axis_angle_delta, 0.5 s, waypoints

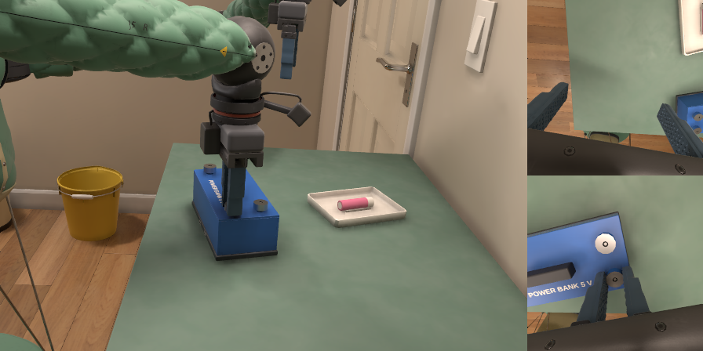R 708 -276 83, 0 0 -100, 40 -92 0, 20. L 751 95 208, 0 0 -100, 0 -100 0, 110. Camera 811 -984 416, -8 92 -38, 99 11 7

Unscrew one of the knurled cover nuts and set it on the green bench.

right position: 0.1 0.0 0.0; rotation: 0.01 0.00 1.00 58.7; gripper: 0.9
left position: 0.0 0.0 0.0; rotation: -0.84 -0.54 0.07 0.1
